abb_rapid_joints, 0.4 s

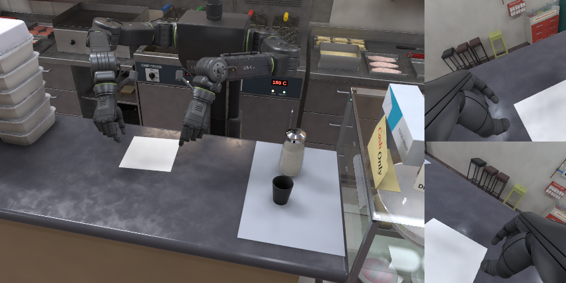R joints 111 25 -108 58 -75 53 -147, 706 -129 1289, -2 27 -96, 100 7 0, 17, tips 13 19 105, 13 60 106, 6 37 62, -8 34 56, -18 33 50. L joints 103 20 -89 65 79 -64 63, 692 47 1297, 4 -35 -94, -99 -14 1, 16, tips 13 -19 105, 13 -60 105, 5 -36 63, -8 -34 56, -18 -33 50. Torso joints 880. Camera 1473 297 1900, -78 -17 -60, -21 98 1
T_ROB_R: MoveAbsJ [110.9,25.4,-108.1,58.1,-74.7,53.2,-146.8], vmax, fine, tool0;
T_ROB_R: g_MoveTo 16.8;
T_ROB_R: Set_thumb [12.5,19.0,104.9];
T_ROB_R: Set_index [13.0,59.8,105.6];
T_ROB_R: Set_middle [5.5,37.0,62.5];
T_ROB_R: Set_ring [-8.4,34.0,55.5];
T_ROB_R: Set_little [-18.2,32.9,50.4];
T_ROB_L: MoveAbsJ [103.0,20.2,-89.3,64.6,78.7,-63.8,63.0], vmax, fine, tool0;
T_ROB_L: g_MoveTo 16.5;
T_ROB_L: Set_thumb [12.5,-19.0,104.5];
T_ROB_L: Set_index [12.7,-59.7,105.1];
T_ROB_L: Set_middle [5.0,-36.3,62.6];
T_ROB_L: Set_ring [-8.4,-33.6,55.5];
T_ROB_L: Set_little [-18.0,-32.9,50.1];
Set_torso [879.8];

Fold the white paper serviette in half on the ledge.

T_ROB_R: MoveAbsJ [104.2,21.8,-106.1,50.7,-73.4,49.6,-151.7], vmax, fine, tool0;
T_ROB_R: g_MoveTo 17.2;
T_ROB_R: Set_thumb [12.5,18.7,104.9];
T_ROB_R: Set_index [12.9,60.0,105.7];
T_ROB_R: Set_middle [5.2,37.0,61.7];
T_ROB_R: Set_ring [-8.5,34.0,54.7];
T_ROB_R: Set_little [-17.9,32.2,49.9];
T_ROB_L: MoveAbsJ [98.1,11.4,-90.1,54.2,76.5,-59.5,58.6], vmax, fine, tool0;
T_ROB_L: Set_thumb [12.5,-18.3,104.2];
T_ROB_L: Set_index [12.6,-59.9,105.0];
T_ROB_L: Set_middle [4.9,-36.8,62.4];
T_ROB_L: Set_ring [-8.4,-33.7,55.8];
T_ROB_L: Set_little [-17.7,-32.9,50.1];
